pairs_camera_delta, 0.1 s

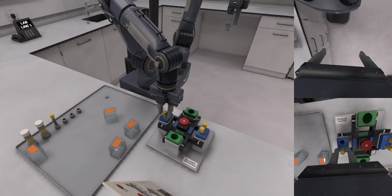R 69 58 653, 2 78 62, 83 33 -45, 28. L 417 -359 834, 2 78 62, 63 -50 60, 110. Base. Camera 1471, -2 -78 -62

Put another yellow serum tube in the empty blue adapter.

R: position x=+0 y=+0 z=+0 rotation rx=-0.1 ry=+0.0 rz=+0.0 grip=-2 | L: position x=+0 y=+0 z=+0 rotation rx=+0.0 ry=+0.0 rz=+0.0 | base forward=+0 left=+0 turn_left=+0.0
